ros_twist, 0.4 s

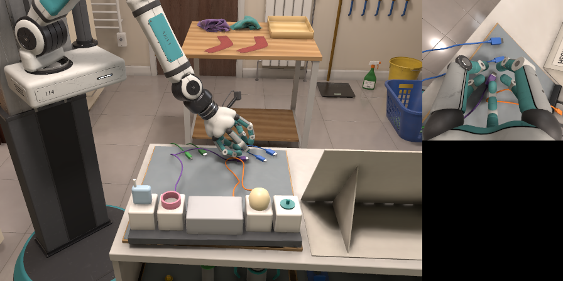R 601 335 907, 42 49 -76, 58 -79 -20, 33, tips 0 -26 145, 23 -7 145, 14 19 145, -14 19 145, -23 -8 145. Base. Camera 1299 -414 1560, -64 56 -53, 67 75 0

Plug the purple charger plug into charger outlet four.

twist: {linear: {x: 0.024, y: -0.024, z: -0.026}, angular: {x: 0.00, y: 0.00, z: 0.00}}
gripper: {position: 0.041}
thumb: {thumb_x: 0.000, thumb_y: 0.000, thumb_z: 0.003}
index: {index_x: 0.004, index_y: 0.000, index_z: 0.002}
middle: {middle_x: 0.002, middle_y: 0.003, middle_z: 0.002}
ring: {ring_x: -0.003, ring_y: 0.005, ring_z: 0.002}
little: {little_x: -0.002, little_y: 0.000, little_z: 0.002}
cmd_vel: {linear: {x: 0.000, y: 0.000}, angular: {z: 0.000}}
